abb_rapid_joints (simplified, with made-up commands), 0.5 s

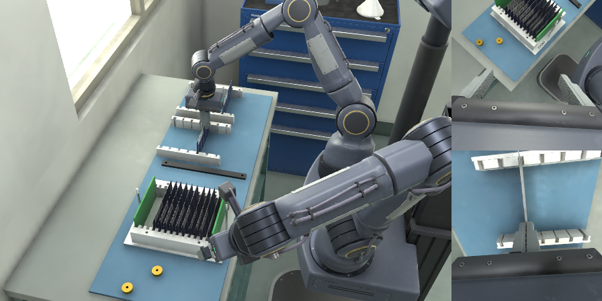R joints 2 36 3 90 -26 57 -74, 513 -226 78, 0 0 -100, 100 -1 0, 0. L joints 24 -15 -11 107 13 76 -93, 310 351 272, 33 -42 -85, -79 -61 0, 110. Torso joints 532. Base. Camera 197 908 1058, 16 -72 -68, -98 -22 0
T_ROB_R: MoveAbsJ [1.6,35.8,3.5,90.0,-26.2,57.5,-73.5], v10, fine, tool0;
T_ROB_R: g_MoveTo 0.0;
T_ROB_L: MoveAbsJ [24.2,-15.0,-11.4,106.5,13.4,76.4,-92.8], v10, fine, tool0;
T_ROB_L: g_MoveTo 110.0;
Set_torso [531.9];
Set_base [0.0,0.0,0.0];

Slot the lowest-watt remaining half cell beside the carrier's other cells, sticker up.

T_ROB_R: MoveAbsJ [0.8,33.4,4.1,88.4,-25.4,61.5,-74.1], v30, fine, tool0;
Set_base [0.0,0.1,0.0];
